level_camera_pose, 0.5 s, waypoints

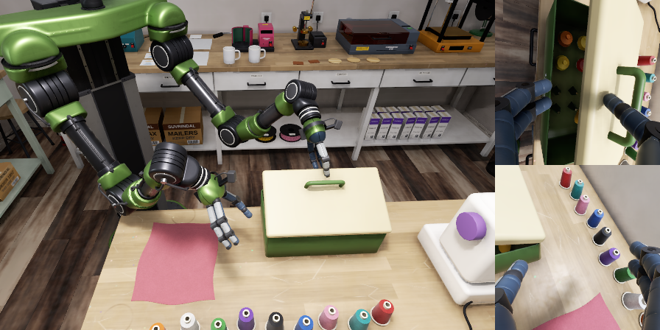R -18 593 462, 60 66 -45, -30 -34 -89, 119, tips 0 -69 146, 12 68 147, -12 68 147. L 228 581 670, 28 88 -38, 5 -40 -91, 60, tips 0 39 145, 12 -38 147, -12 -38 147. Camera 775, 0 65 76, 100 0 0
R495648366560566455470466411119t500500500i500500500m500500500 L557645418528588462505460409060t500500500i500500500m500500500

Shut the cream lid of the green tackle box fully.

R495648365560566455470466411126t500494499i500507499m500506499 L556659425528589465505462408058t500499500
